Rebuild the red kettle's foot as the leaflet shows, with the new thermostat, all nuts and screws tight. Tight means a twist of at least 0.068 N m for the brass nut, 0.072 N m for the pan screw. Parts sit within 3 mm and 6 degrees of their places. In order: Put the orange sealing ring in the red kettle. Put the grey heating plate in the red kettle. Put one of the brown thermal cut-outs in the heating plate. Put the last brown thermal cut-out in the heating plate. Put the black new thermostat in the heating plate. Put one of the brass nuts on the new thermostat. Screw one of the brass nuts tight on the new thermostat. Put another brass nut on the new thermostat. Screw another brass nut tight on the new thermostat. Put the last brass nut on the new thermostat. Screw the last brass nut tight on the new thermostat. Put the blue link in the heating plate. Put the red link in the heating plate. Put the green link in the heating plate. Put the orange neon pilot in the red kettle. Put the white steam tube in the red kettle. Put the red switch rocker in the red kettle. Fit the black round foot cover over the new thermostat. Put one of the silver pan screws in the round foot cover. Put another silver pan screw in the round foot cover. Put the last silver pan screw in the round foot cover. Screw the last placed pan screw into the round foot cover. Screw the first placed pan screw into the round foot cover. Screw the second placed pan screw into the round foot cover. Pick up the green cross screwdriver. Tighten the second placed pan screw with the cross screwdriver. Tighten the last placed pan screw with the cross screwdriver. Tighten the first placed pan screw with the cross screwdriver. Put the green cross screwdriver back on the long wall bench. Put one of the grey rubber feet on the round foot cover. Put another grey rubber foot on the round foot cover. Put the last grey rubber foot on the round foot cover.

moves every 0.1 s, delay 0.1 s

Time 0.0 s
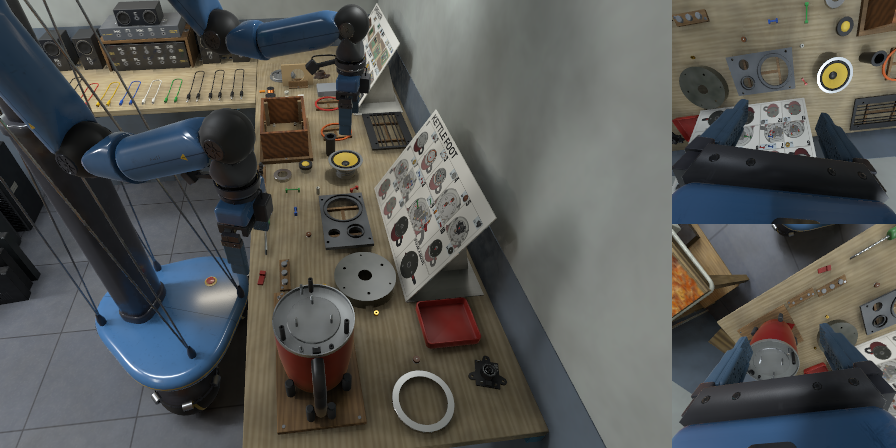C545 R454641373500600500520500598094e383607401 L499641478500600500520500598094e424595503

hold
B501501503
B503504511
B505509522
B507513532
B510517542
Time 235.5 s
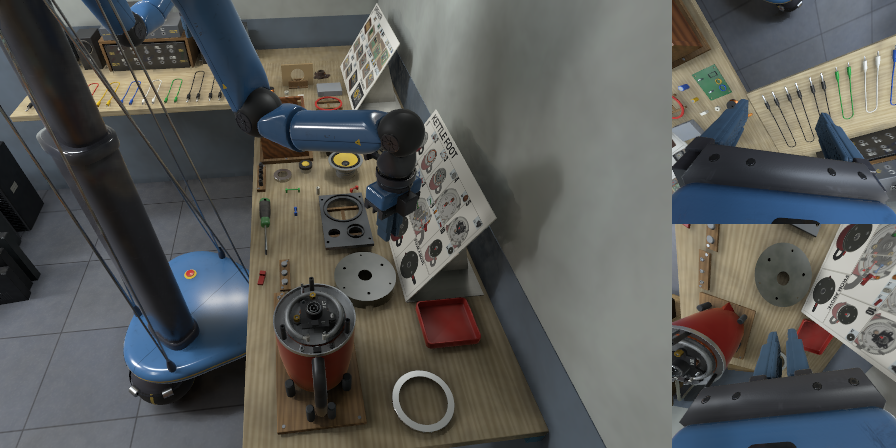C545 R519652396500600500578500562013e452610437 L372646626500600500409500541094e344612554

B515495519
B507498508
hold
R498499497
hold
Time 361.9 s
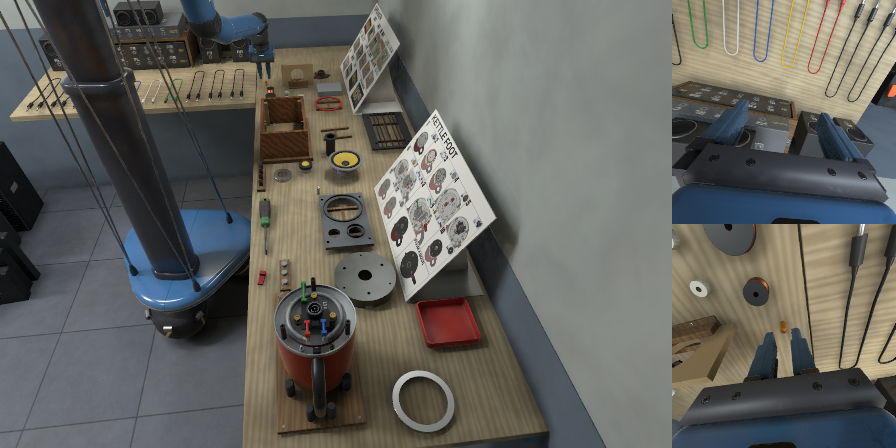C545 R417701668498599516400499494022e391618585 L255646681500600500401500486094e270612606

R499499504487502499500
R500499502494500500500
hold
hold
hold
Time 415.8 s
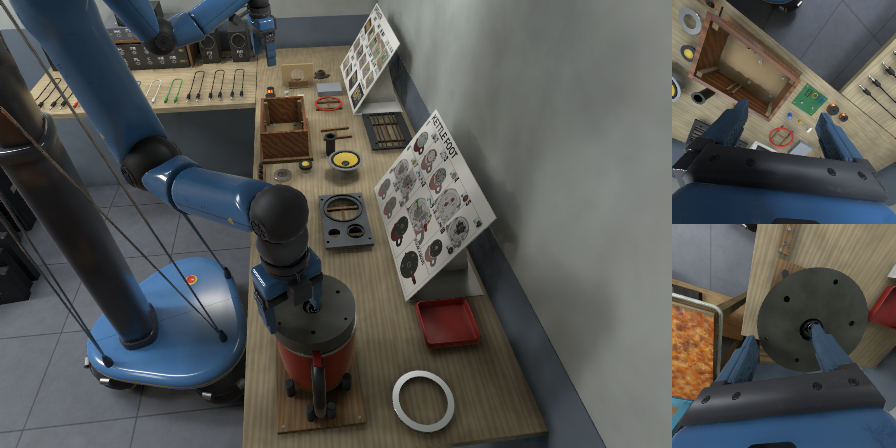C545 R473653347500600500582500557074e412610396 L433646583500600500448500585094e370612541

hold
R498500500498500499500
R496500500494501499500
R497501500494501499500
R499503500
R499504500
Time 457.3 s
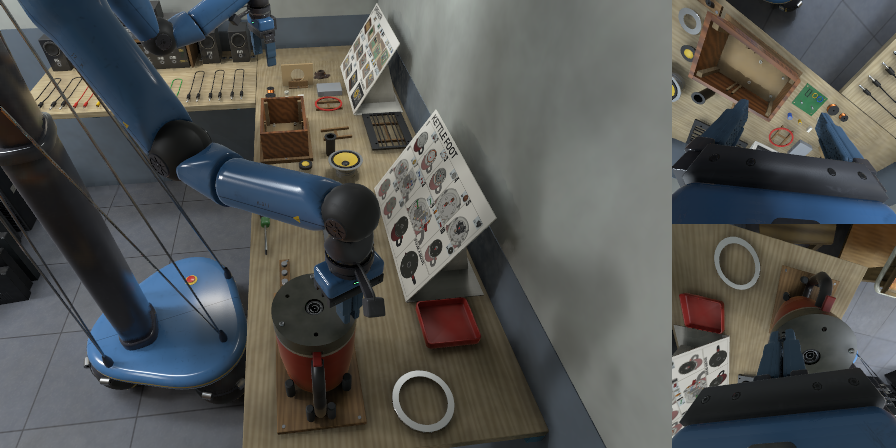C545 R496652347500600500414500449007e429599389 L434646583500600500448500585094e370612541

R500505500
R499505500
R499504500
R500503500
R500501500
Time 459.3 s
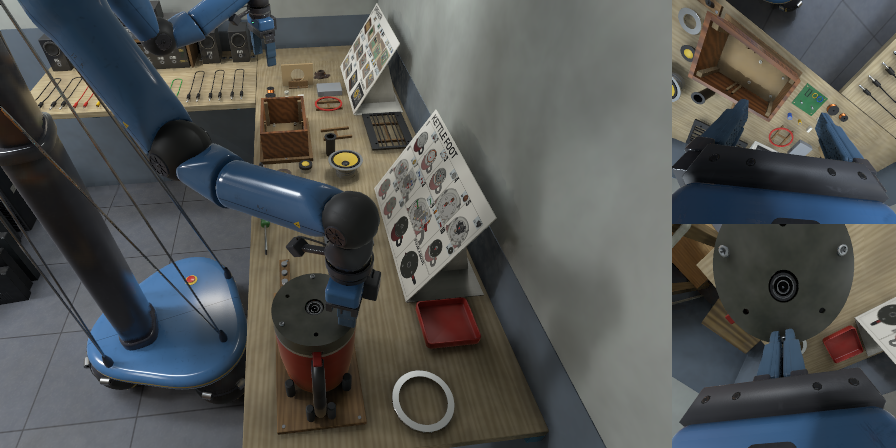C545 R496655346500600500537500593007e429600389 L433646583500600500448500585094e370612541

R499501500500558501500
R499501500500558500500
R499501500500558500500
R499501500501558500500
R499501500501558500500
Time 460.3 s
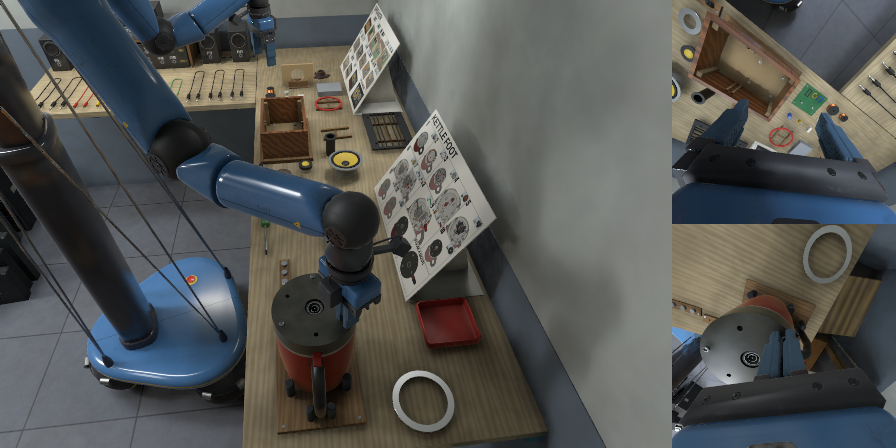C545 R496655346500600500551500414007e429599389 L433646583500600500448500585094e370612541

R500501500500553500500
R500501500500533500500
hold
hold
R500501500500500500500
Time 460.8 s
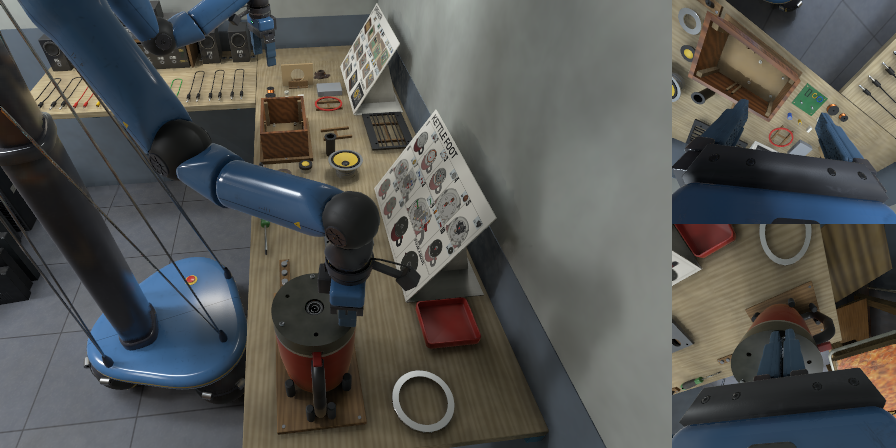C545 R496655346500600500491500400007e429599389 L433646583500600500448500585094e370612541

hold
R500501500500500500515
R500501500500499500506
hold
hold
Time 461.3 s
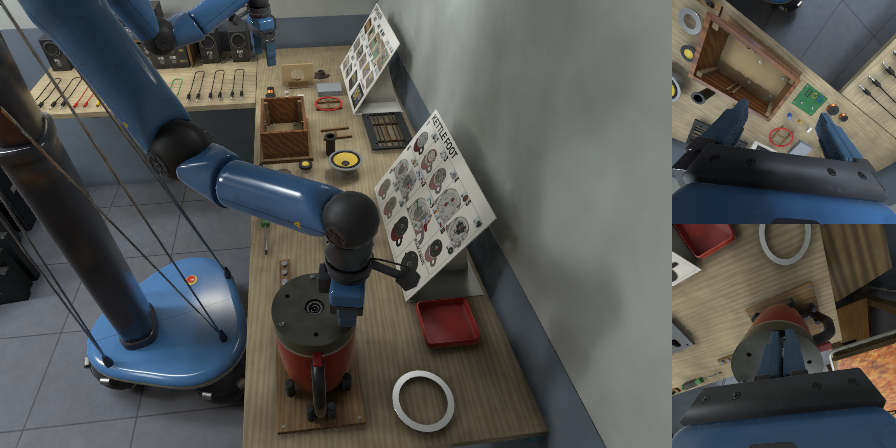C545 R496655346500600500491500400011e429599390 L433646583500600500448500585094e370612541

R500500500500496500500
R500499500500475500500
R501499500500453500500
R501499500500444500500
R500499500500442500500
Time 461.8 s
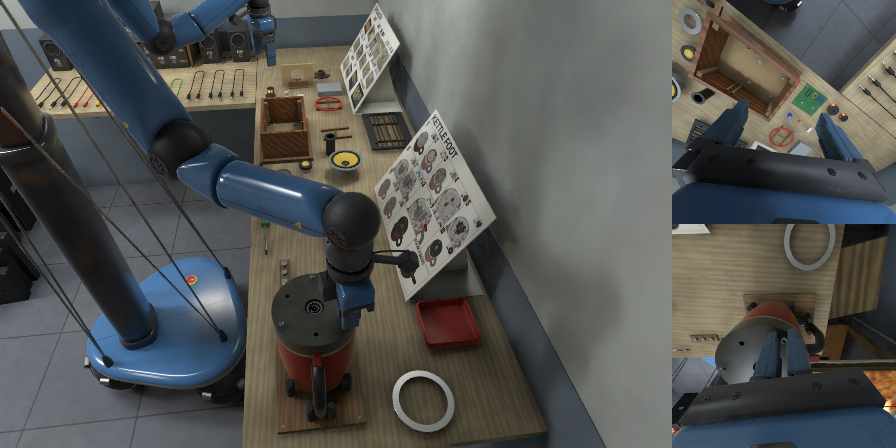C545 R496655346500600500538500408013e429599389 L433646583500600500448500585094e370612541

R500500500500442500500
R500500500500442500500
R500499500500441500500
R499499500500441500500
R499500500500442500500
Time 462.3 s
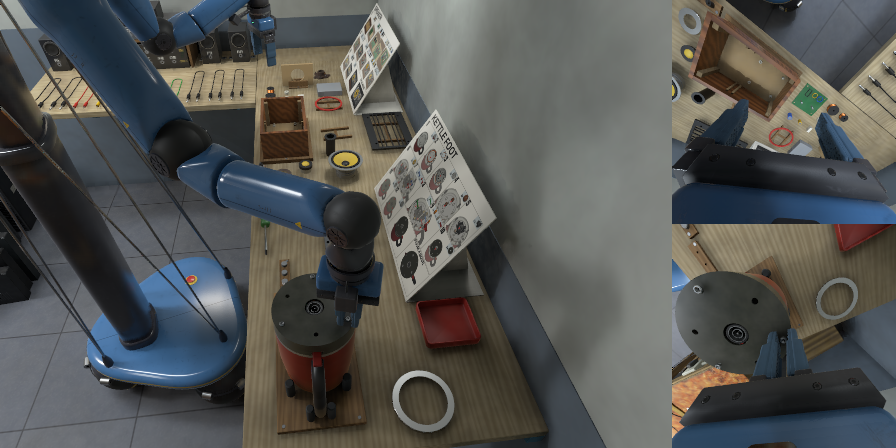C545 R496655346500600500600500494013e429599390 L434646583500600500448500585094e370612541

R500500500500442500500
R500500500500442500500
R500500500500442500500
R500500500500442500500
R500499500500442500500
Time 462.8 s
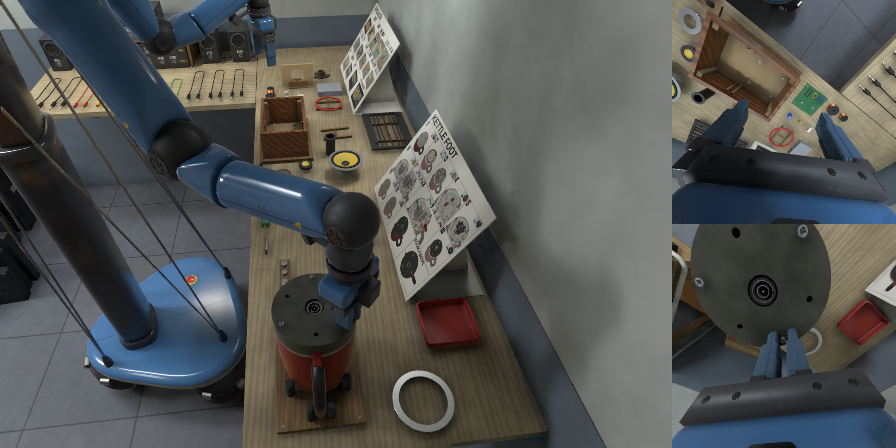C545 R496655346500600500549500587013e429599389 L434646583500600500448500585094e370612541

R500499500500442500500
R500500500500442500500
R499500500500441500500
R499499500499442500500
R500499500499442500500
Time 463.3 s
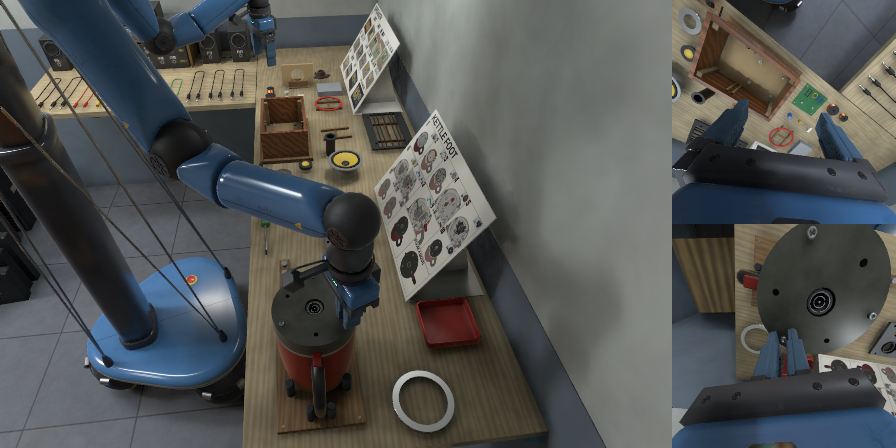C545 R496655346500600500443500582013e429599389 L434646583500600500448500585094e370612541

R500500500500442500500
R500500500500442500500
R500500500500446500487
R500500500500466500500
hold
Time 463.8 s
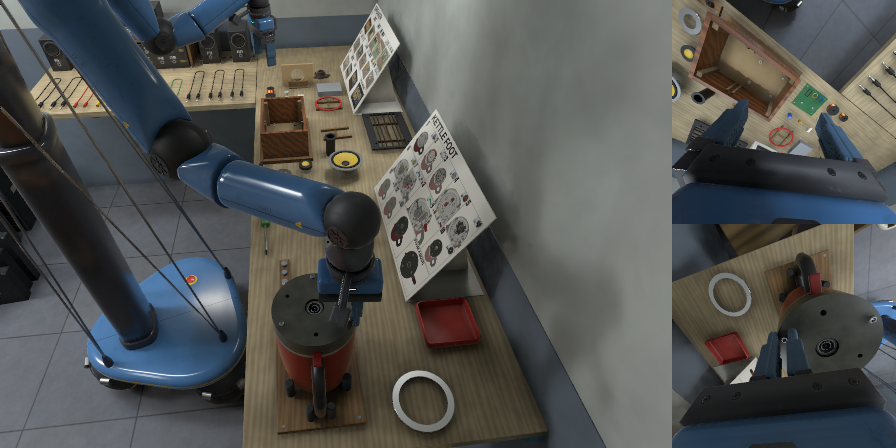C545 R496655346500600500400500493013e429599390 L434646583500600500448500585094e370612541

hold
hold
hold
R500499500500504500500
R500499500500525500500
R500499500500547500500
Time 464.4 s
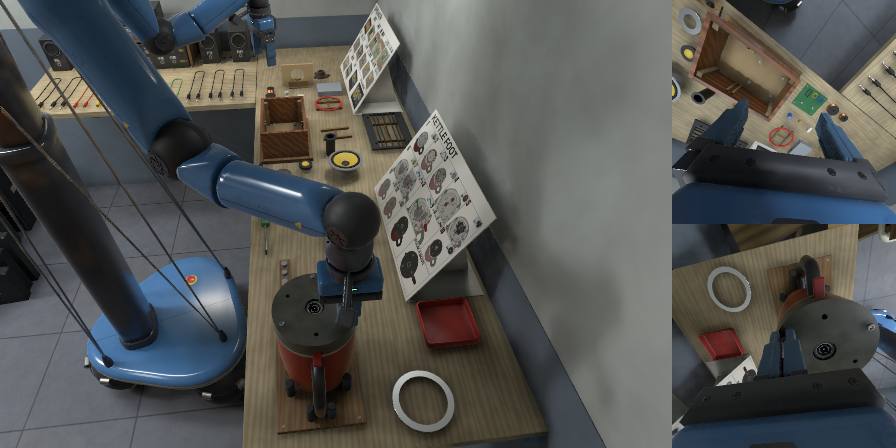C545 R496655346500600500400500491008e429599390 L433646583500600500448500585094e370612541

R500499500500556500500
R500499500500557500500
R500500500500558500500
R500500500500558500500
R500500500500558500500
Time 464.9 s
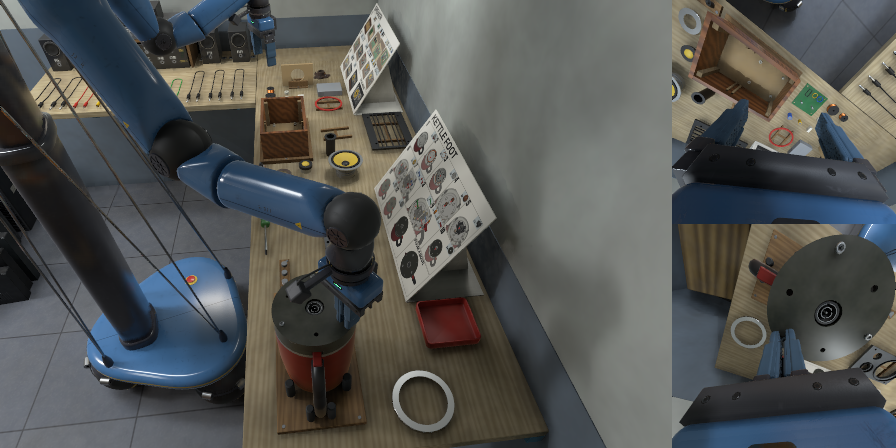C545 R496655346500600500440500580008e429599389 L433646583500600500448500585094e370612541

R500500500500558500500
R500500500500559500500
R500500501500559500500
R500500501500558500500
R500500501500558500500
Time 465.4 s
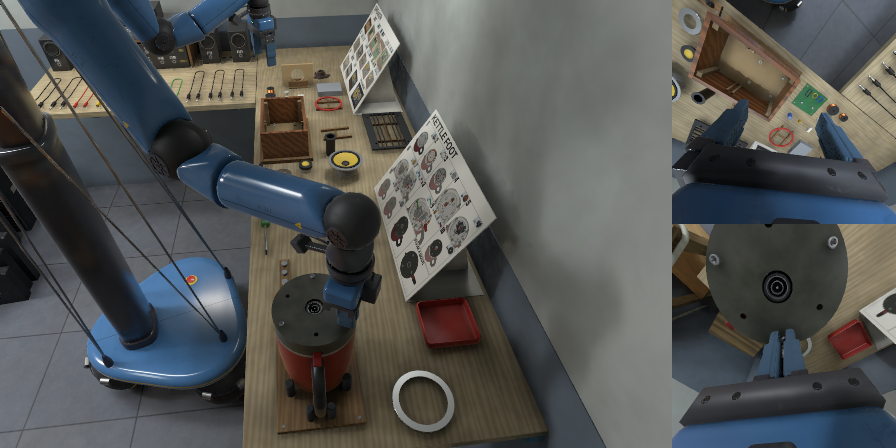C545 R496655346500600500547500589008e429599389 L433646583500600500448500585094e370612541

R500500500500558500500
R500500500500558500500
R500500501500558500500
R500500501500558500500
R500500501500559500500
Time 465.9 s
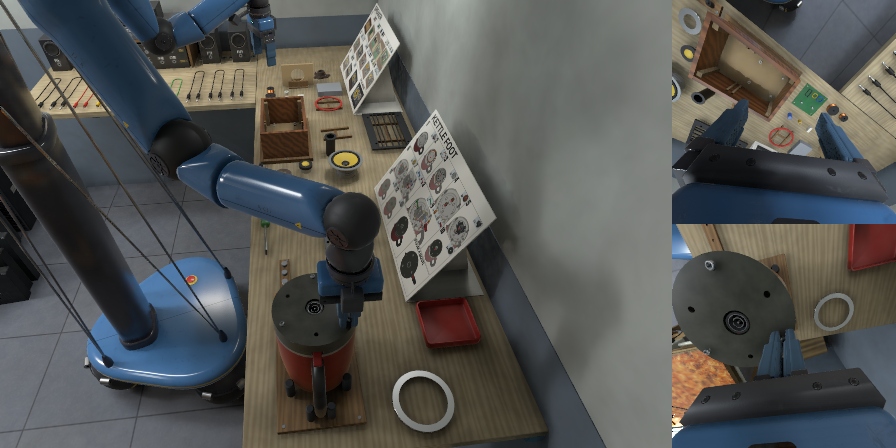C545 R496655346500600500600500498008e429599389 L433646583500600500448500585094e370612541

R500500501500559500500
R500500501500558500500
R500500501500558500500
R500500500500558500500
R500500500500554499500
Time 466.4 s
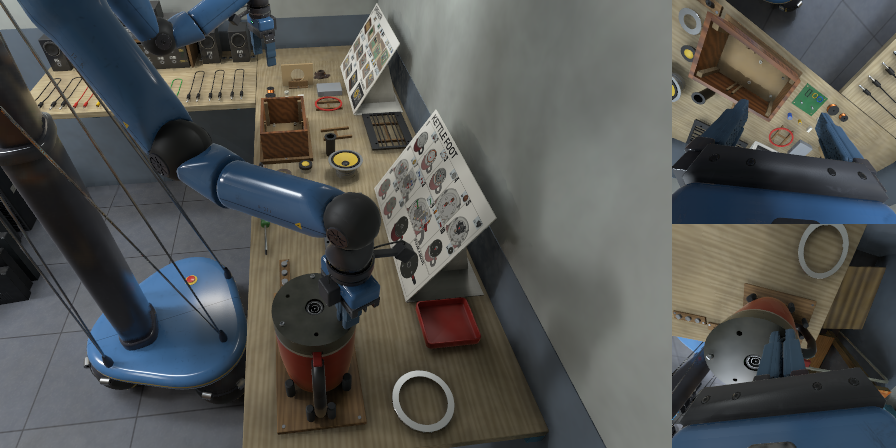C545 R496655346500600500541500409008e429599389 L433646583500600500448500585094e370612541

R500500500500534499500
hold
hold
R501500501500500500500
hold
hold
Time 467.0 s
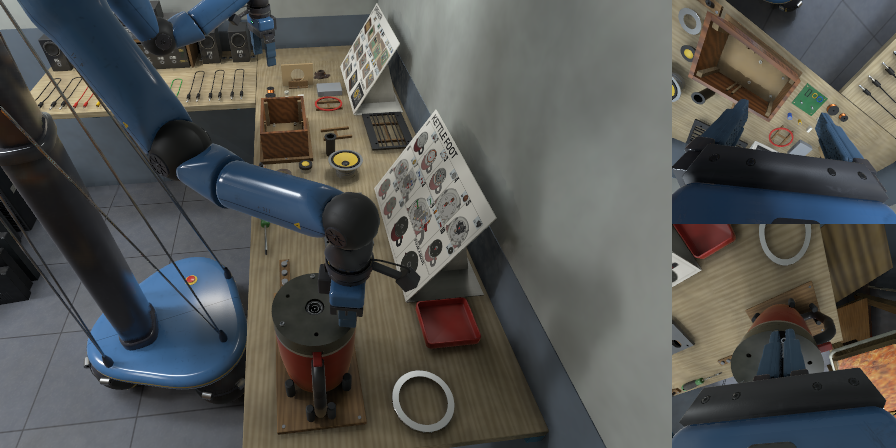C545 R496655346500600500490500401008e429599390 L433646583500600500448500585094e370612541

R500500500500500500514
R500500500500500500506
hold
hold
hold
hold
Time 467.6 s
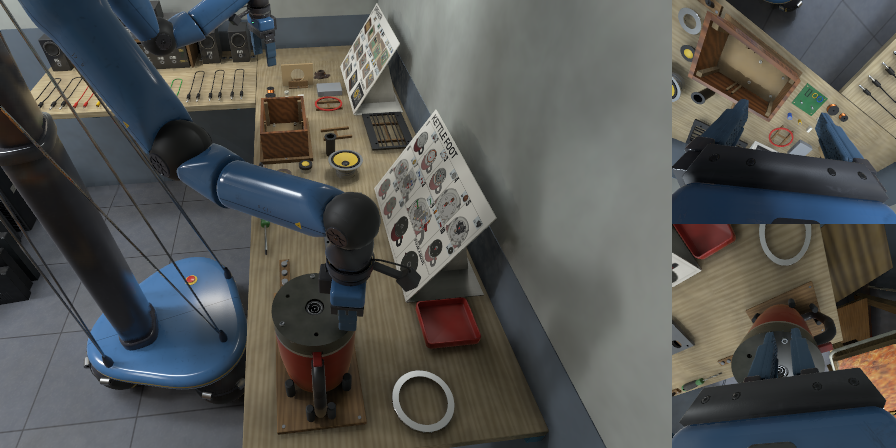C545 R496656347500600500490500400016e429599390 L434646583500600500448500585094e370612541

R500499500500496500500
R500499500500475500500
R500500500500453500500
R500500500500444500500
R500500500500442500500
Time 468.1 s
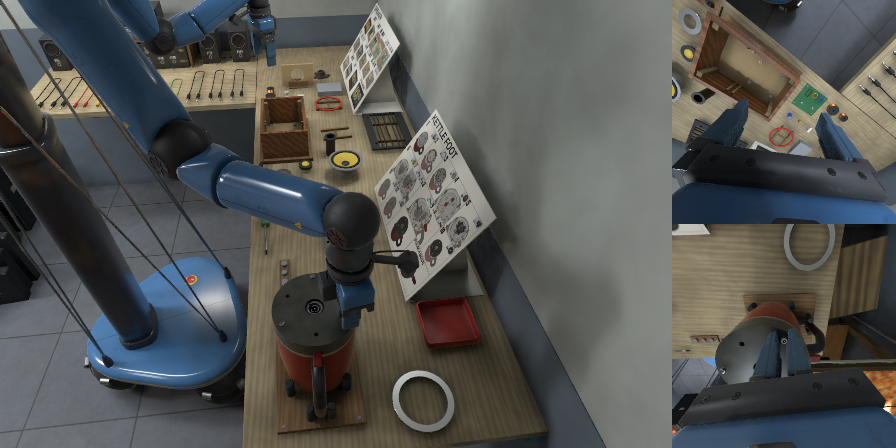C545 R496656347500600500537500407014e429599390 L434646583500600500448500585094e370612541

R500499500500441500500
R499499500500442500500
R499500500500442500500
R500500500500442500500
R500500500500442500500
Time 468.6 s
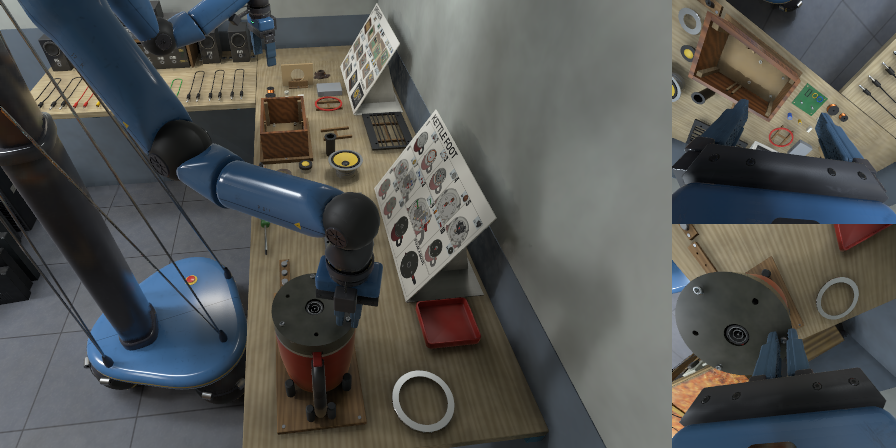C545 R496656347500600500600500493014e429599390 L433646583500600500448500585094e370612541

R500500500500442500500
R500500500500442500500
R500499500500441500500
R500499500500442500500
R500499500500442500500
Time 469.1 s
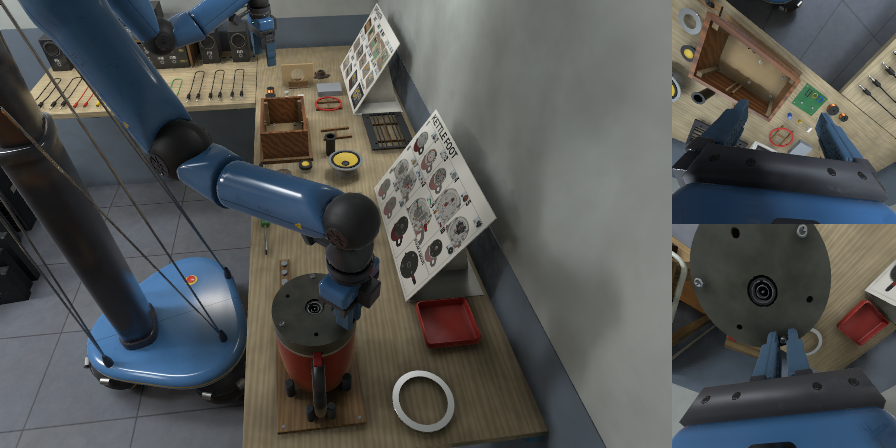C545 R496656347500600500549500587014e429599389 L434646583500600500448500585094e370612541

R499500500500442500500
R499500500499442500500
R500500500499441500500
R500500500500442500500
R500499500500442500500
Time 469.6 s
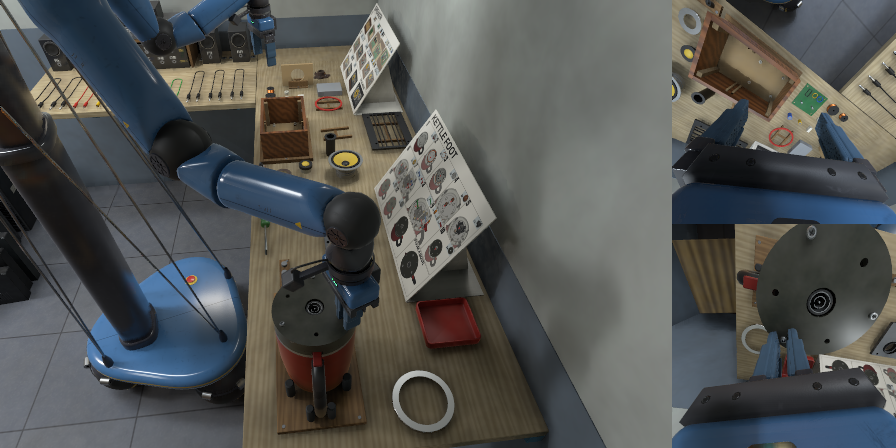C545 R496656347500600500444500583014e429599390 L433646583500600500448500585094e370612541

R500499500500441500500
R500500500500441500500
R500500500500446500486
R499500500500467500500
R499499500500489500500
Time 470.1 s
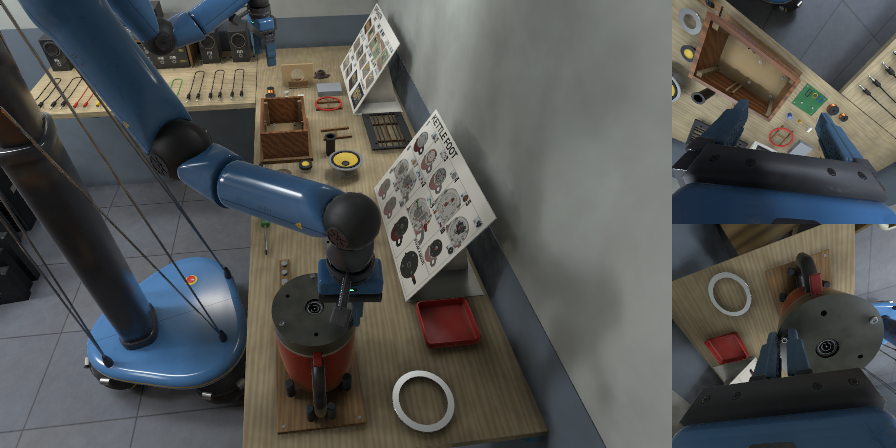C545 R496656347500600500400500493014e429599390 L434646583500600500448500585094e370612541

hold
R500500500
hold
R500500500500504500500
R500500500500525500500
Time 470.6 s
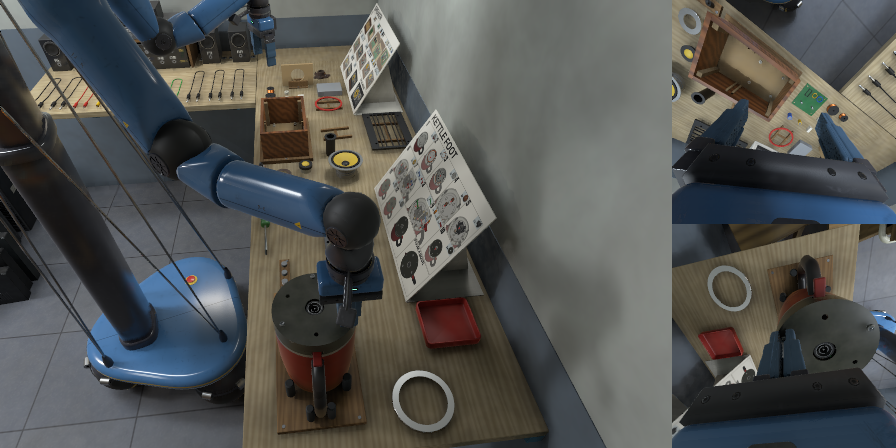C545 R496655347500600500401500490008e429599390 L433646583500600500448500585094e370612541

R500500500500547500500
R500500500500556500500
R500500500500558500500
R500500500500558500500
R500500500500558500500
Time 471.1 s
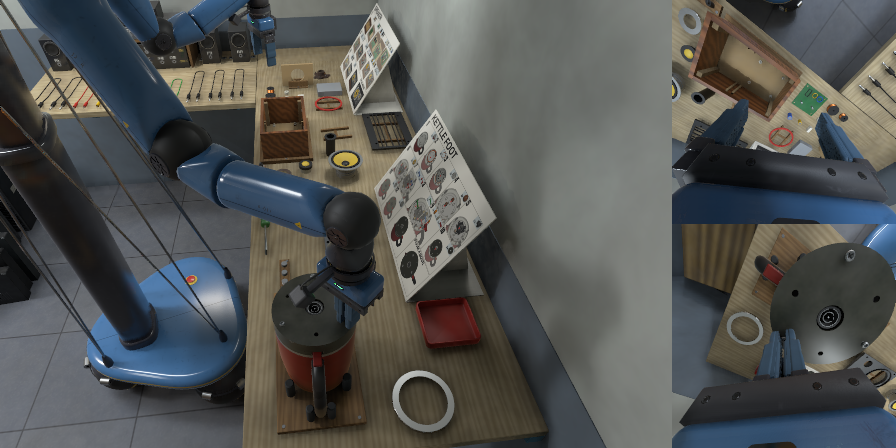C545 R496655346500600500432500573008e429599390 L433646583500600500448500585094e370612541

R500500500500559500500
R500500500500558500500
R500500500500558500500
R500500500500558500500
R500500500500558500500
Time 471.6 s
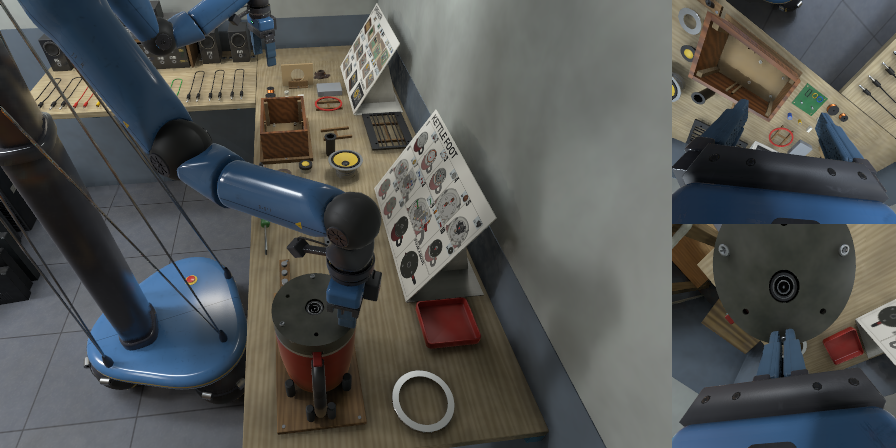C545 R496655346500600500536500593008e429599390 L433646583500600500448500585094e370612541

R500501501500558499500
R500501501500559499500
R500501501501559500500
R500501501501558500500
R500501501500558500500
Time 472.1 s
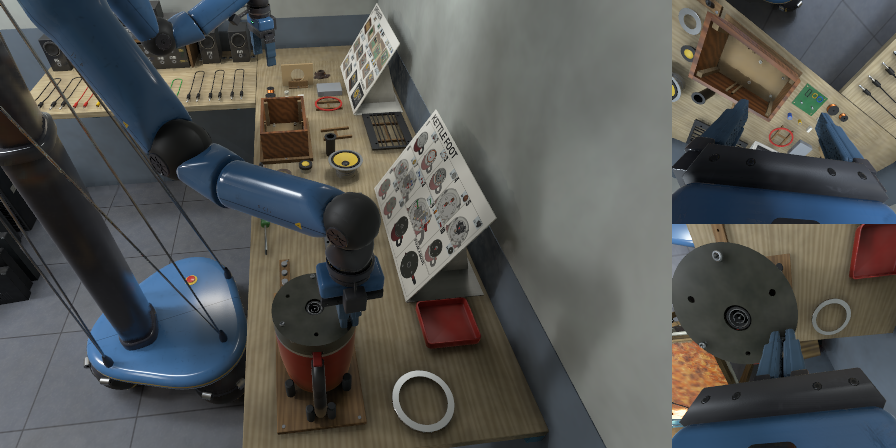C545 R496655346500600500600500508008e429599389 L433646583500600500448500585094e370612541

R500501501500558500500
R500501501500558500500
R500501501500558499500
R500501501500558499500
R500501501501559500500
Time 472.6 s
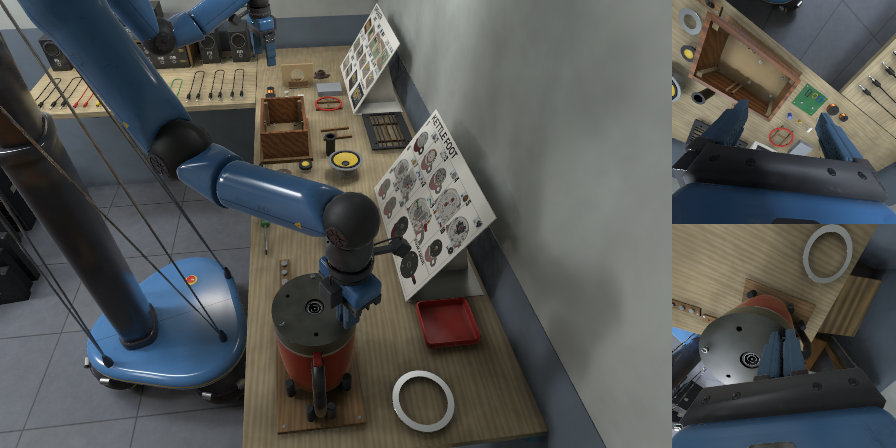C545 R496655346500600500551500414008e429599390 L433646583500600500448500585094e370612541

R501501500501554500500
R501501500500533500500
R501501500500511500500
R501501500500502500500
hold
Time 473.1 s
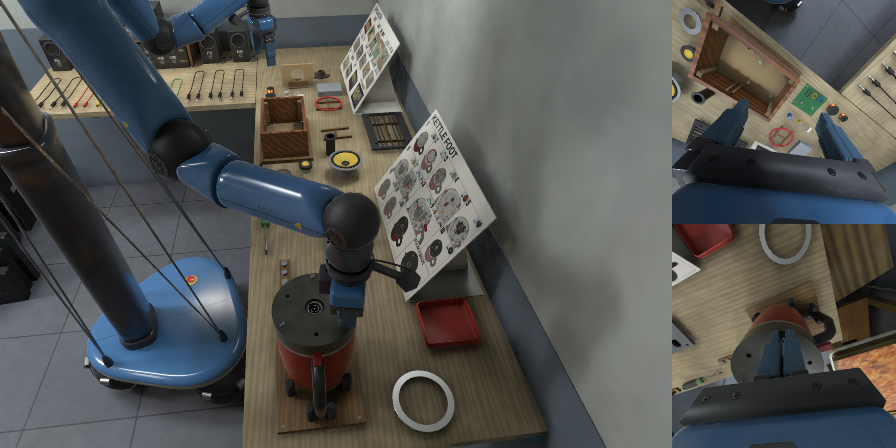C545 R496656346500600500490500401008e429599389 L433646583500600500448500585094e370612541

hold
R500500500500500500500
hold
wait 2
R501500500500500500514
R501500500500500500506
